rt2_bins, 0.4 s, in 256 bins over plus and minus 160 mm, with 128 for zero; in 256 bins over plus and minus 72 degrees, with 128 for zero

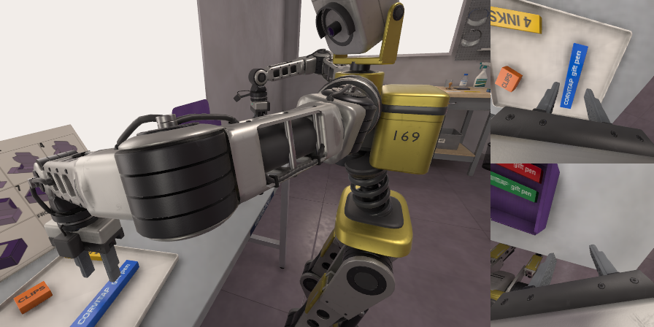R 406 -262 162, 0 0 -100, 59 -81 0, 64. L 420 465 74, 0 0 -100, -97 -25 0, 48. Base. Camera 10 643 438, 42 -82 -40, -90 -44 -3

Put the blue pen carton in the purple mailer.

0 128 128 128 128 128 128 106 128 128 93 128 128 128 164 128 128 128
